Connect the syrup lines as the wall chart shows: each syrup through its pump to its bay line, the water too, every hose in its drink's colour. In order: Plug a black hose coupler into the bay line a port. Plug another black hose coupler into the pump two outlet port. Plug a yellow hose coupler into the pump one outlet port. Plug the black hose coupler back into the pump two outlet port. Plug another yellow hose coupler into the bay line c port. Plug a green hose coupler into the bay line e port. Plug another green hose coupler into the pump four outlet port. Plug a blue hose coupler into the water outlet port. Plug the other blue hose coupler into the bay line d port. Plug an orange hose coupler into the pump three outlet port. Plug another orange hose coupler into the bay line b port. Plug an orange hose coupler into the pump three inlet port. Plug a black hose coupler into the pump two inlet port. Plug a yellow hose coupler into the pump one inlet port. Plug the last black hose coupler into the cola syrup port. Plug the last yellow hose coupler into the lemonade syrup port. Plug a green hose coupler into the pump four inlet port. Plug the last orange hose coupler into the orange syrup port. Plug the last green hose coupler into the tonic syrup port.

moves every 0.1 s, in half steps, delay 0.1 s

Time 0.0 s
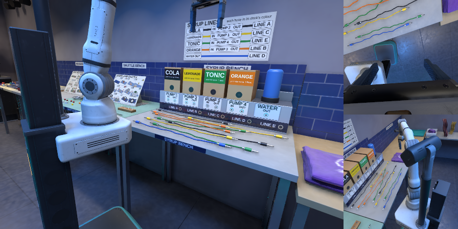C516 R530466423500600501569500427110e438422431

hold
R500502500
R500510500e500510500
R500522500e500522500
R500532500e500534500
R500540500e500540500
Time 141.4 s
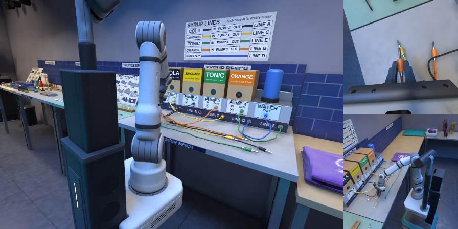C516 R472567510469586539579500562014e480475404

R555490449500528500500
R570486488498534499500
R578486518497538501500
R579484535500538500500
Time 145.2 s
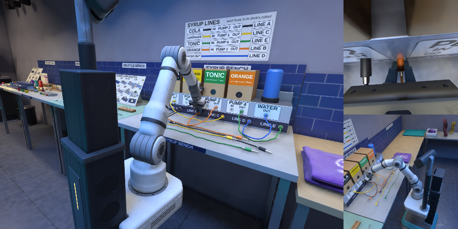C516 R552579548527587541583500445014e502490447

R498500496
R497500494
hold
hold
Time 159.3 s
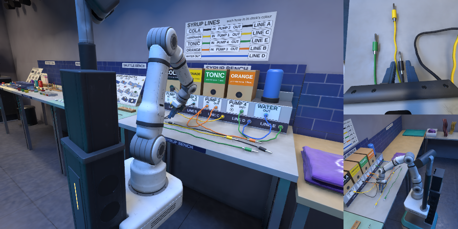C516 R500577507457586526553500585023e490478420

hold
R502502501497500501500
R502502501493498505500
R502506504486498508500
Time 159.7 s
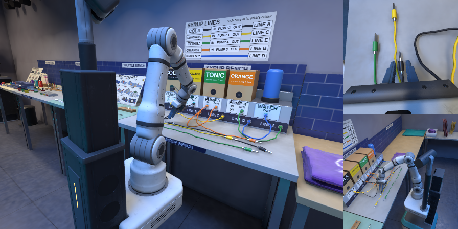C516 R500577507457587525553502585023e490478421

R505508507481496512500
R504516505479496513500
R502528501481496512500
R498534499486498508500
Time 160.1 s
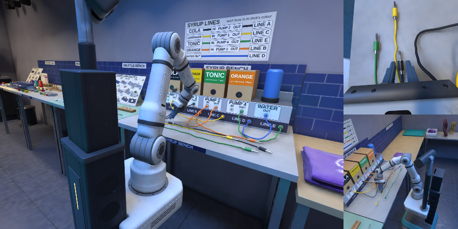C516 R501580508449585512550518585023e496481431

R498534496
R497524494499500502500
R498512496
R500502500500500500500
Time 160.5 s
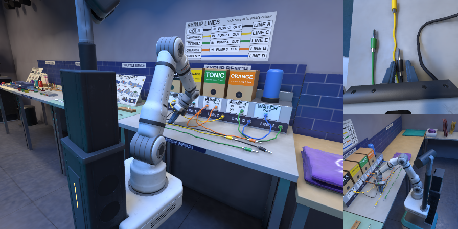C516 R500586507446584508548523585023e497483434

hold
R500502500500500500477
hold
hold
hold
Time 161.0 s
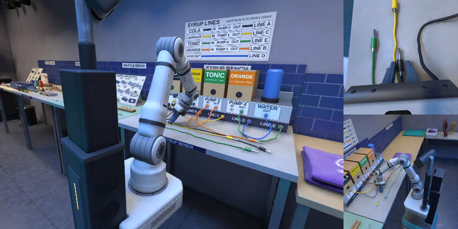C516 R500586507446584508548523585017e497483434

R500500500
hold
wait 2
R500482500
R501464503500502500500
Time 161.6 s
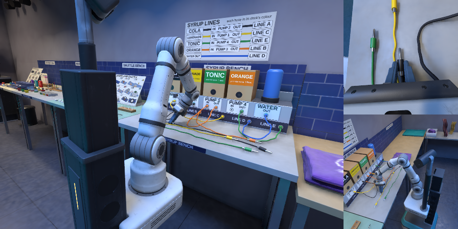C516 R500586507446584508548523585014e497483434

R504448514501512498500
R508442526501522498500
R512448535504530498500
R516460540504536498500
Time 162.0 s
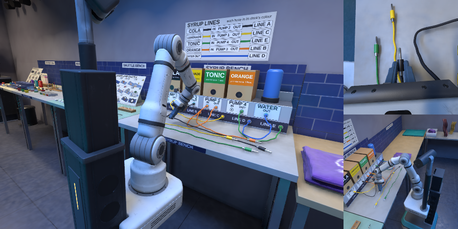C516 R501577510448584513555522580014e495481430

R517468542505538496500
R517470542505538496500
R515470541505538496500
R518470541505538496500
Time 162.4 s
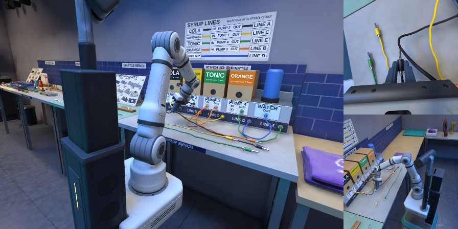C516 R505568520457585530578518560014e492479425

R518472541503536495500
R518472541502536497500
R518474541502538497500
R519476539503538495500
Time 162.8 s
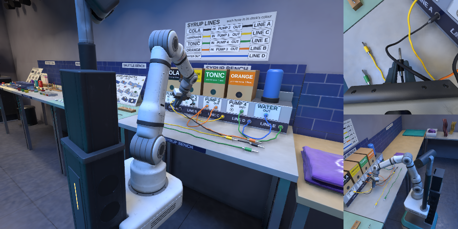C516 R509562528470586542592514537014e490479424

R517478538501538494500
R520484537501538494500
R520490537501538494500
R520494537500538496500
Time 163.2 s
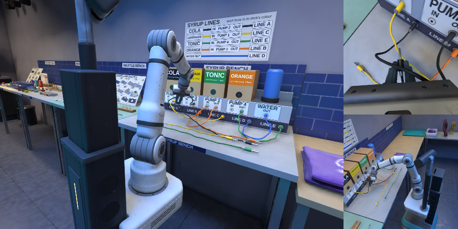C516 R513558537487586549599510510014e489479425

R518496536500538496500
R520498537500538496500
R518500536500538496500
R519500534499538495500
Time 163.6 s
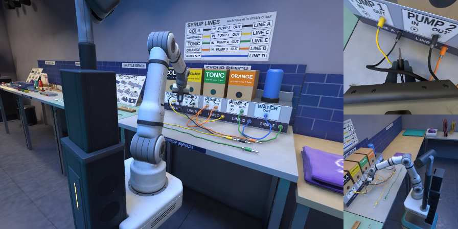C516 R516558544501586550599507486014e489480429

R519502534499538495500
R519504534499538495500
R517510531499534495500
R515516525498530496500
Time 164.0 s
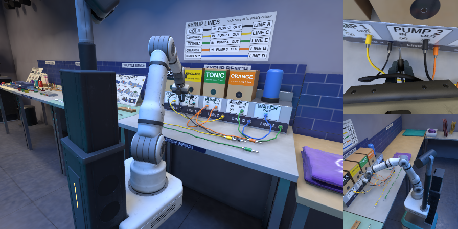C516 R521558552520587546590502456014e488483438

R510524518499520497500
R504530509500510500500
R502520501500504500500
hold
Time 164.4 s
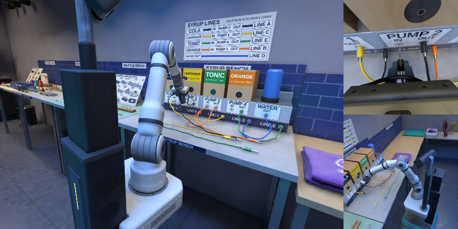C516 R522563555527587542584500445014e489485443

R500500500
hold
R501500503
R504500509
R508502518
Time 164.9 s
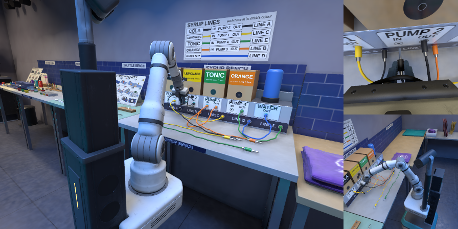C516 R523564555527587542584500445014e489486444

R512502523
R515502525
R518500525
R519500527
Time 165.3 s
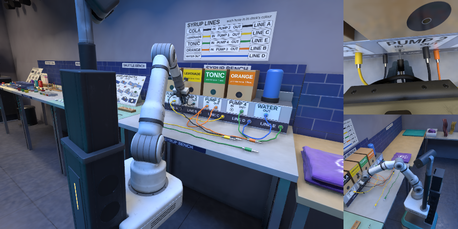C516 R525564560527587541583500445014e490489449

R518500529
R519502527
R515502522
hold
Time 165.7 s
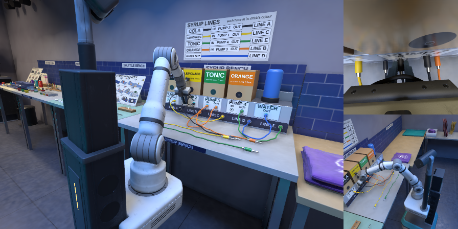C516 R528564564527587541584500445014e492491452

R501500503
R498500496
R496500495
R496498495
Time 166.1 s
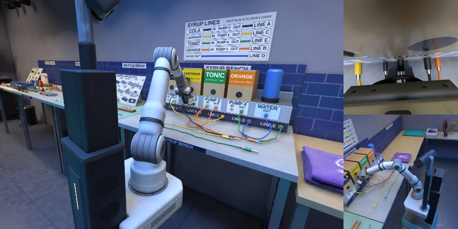C516 R528564564527587542584500445014e492491451

hold
hold
R496498495500500500514
R496498495500500500509
hold
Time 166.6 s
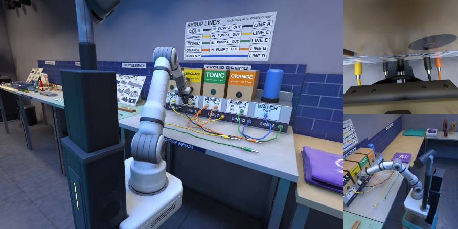C516 R528565564527586542584500445019e492490451

hold
R497494494
R492482486
R482470475499500502500
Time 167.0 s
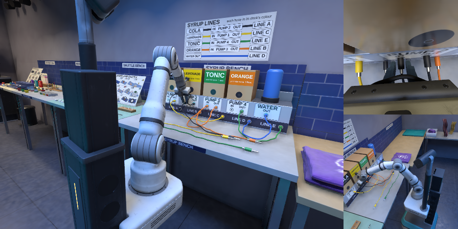C516 R527563562527587542584500445023e491489449

R475466464496500502500
R468468456493500505500
R461474452490500508500
R459478451489500507500
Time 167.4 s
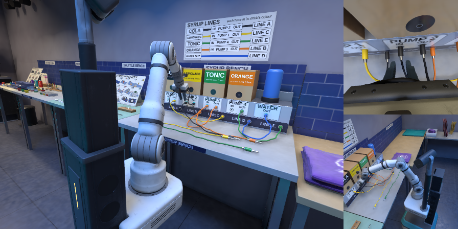C516 R520556553524589538584501445023e488485441

R459480451489500507500
R459480451488500509500
R460480449488500509500
R464482455489500507500
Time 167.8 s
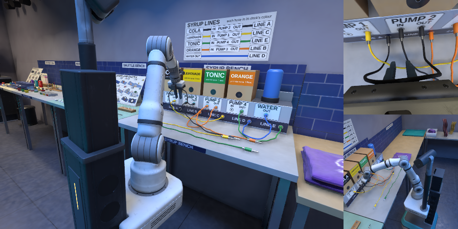C516 R512552543519593531584501445023e485481434

R472484465490500506500
R483492478
R493496491
R498498496499500502500
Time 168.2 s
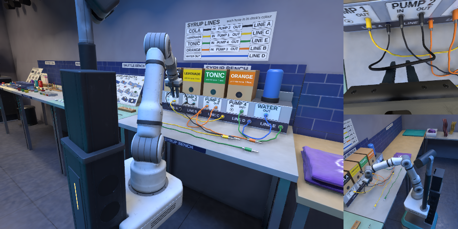C516 R507550537517595526584500445023e484480431

R500500500
hold
R496504495497500501500
R489510484495500504500
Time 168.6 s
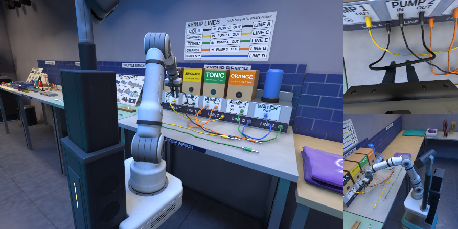C516 R507550537516595525584500445023e484480431

R479516472491500507500
R474522462489500507500
R469528458486500508500
R469530458486500508500
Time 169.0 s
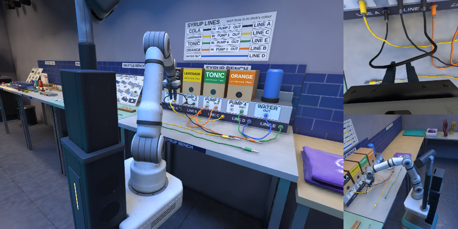C516 R503554531512597519584501445023e484479429

R469534458488500509500
R470538459487502511500
R473540463488500509500
R474542469489500507500
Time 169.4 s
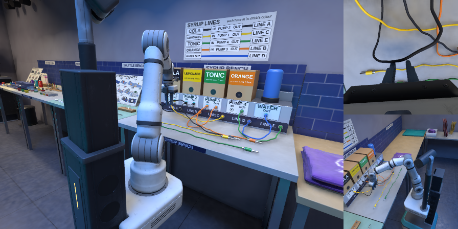C516 R496561522506599510583501444023e483479427

R477538472490500506500
R483530478491500507500
R489518487495500504500
R495506493
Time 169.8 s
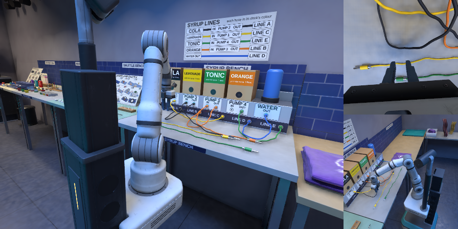C516 R492569517501600503583501445023e482479427

hold
R500500500
hold
hold
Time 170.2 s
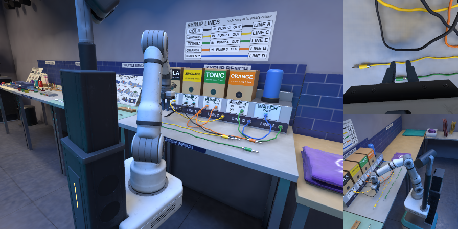C516 R491569516501600503583501445023e482479427

hold
hold
hold
hold
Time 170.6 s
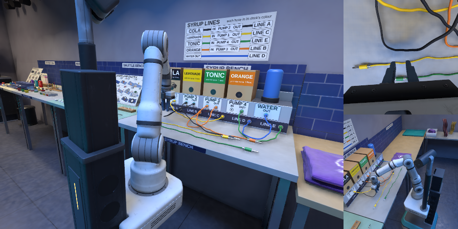C516 R492569516501600503583501445023e482479427

hold
hold
R497500501500494500500
R494502503501488498500
R487502506505480496500
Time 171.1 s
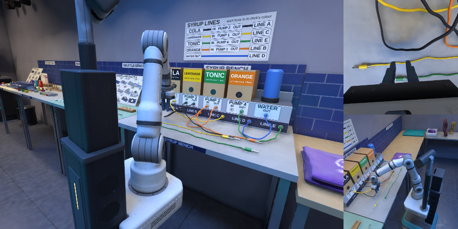C516 R491569516501600503585501447023e482479427

R483502509507474495500
R481502509509468496500
R479504513511466497500
R477504512511464497500
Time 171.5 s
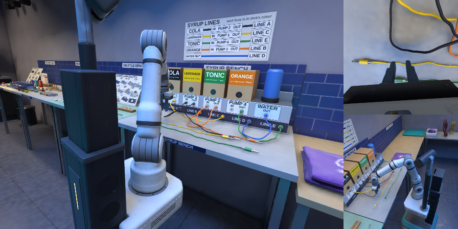C516 R487570518503600509594500465023e481478426

R478504510511464497500
R475504511510464499500
R475504511510464499500
R477504512512464500500
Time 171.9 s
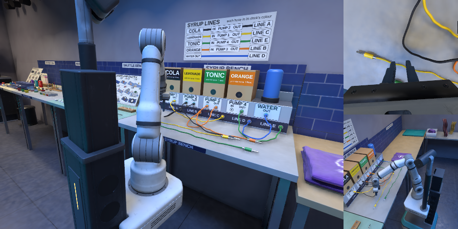C516 R482571521501598518600501492023e480478424

R475502511512464500500
R475502511511464502500
R475504511511464502500
R475504511511464502500
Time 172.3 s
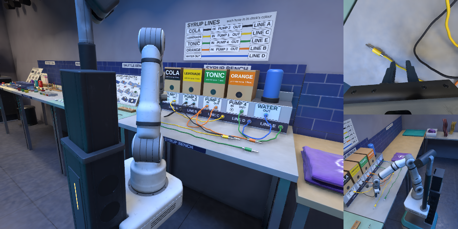C516 R477572523495597525598500518023e480478423

R473504510510464503500
R473504510510464506500
R475504511510464506500
R474502508510464506500
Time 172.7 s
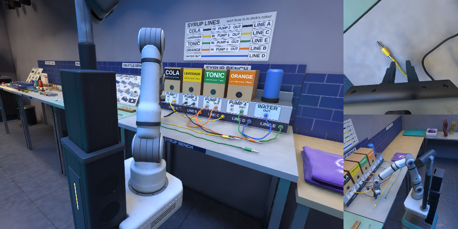C516 R472573525486595529591501541023e480478423

R472502509509464505500
R473502507509464505500
R472504509509464508500
R473504507508464510500
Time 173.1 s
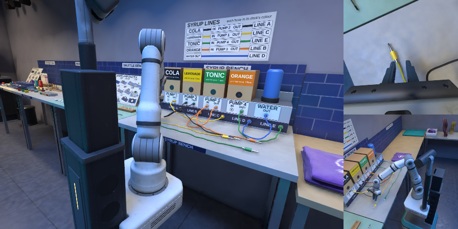C516 R466573527473591530575500566023e480479426

R474504508507464509500
R475504506508468507500
R479508504505472507500
R485514503504480505500
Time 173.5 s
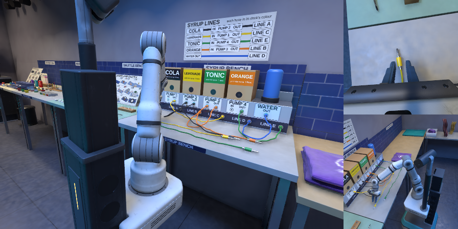C516 R460574529461588527556500583023e481480431

R492518502502488504500
R496512500501494503500
hold
R500500500
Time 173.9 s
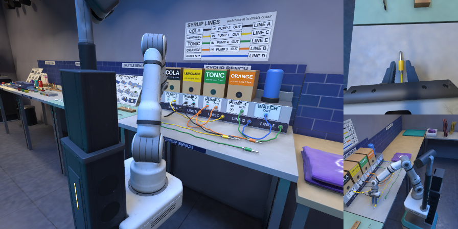C516 R459577529456586525549500587023e481481433

hold
R500502500
R498510499500502500500
R498520499500504500500
R497532498500506500500
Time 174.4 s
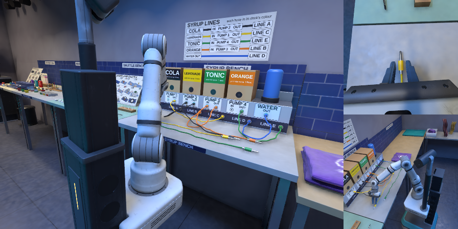C516 R459578529456586525550500587023e481481434

R498538499500506500500
R498534499
R500524500
R501512498
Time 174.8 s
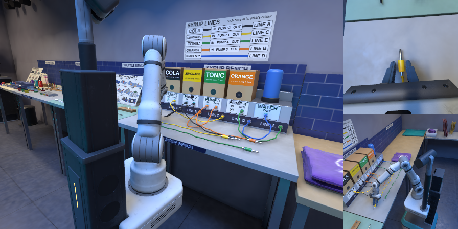C516 R458586529457586526553501585023e481482437

hold
hold
R500500500500500500477
hold
hold
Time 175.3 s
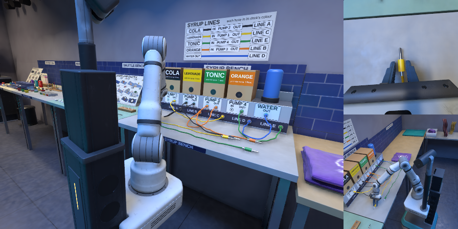C516 R458587529457586526553500585023e481482437

hold
hold
hold
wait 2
R500482500
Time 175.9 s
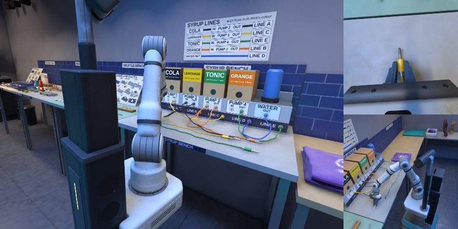C516 R458587529457586526553500585014e481482437

R501464503500502500500
R506446510501510498500
R512438523500520500500
R518446533500528500500
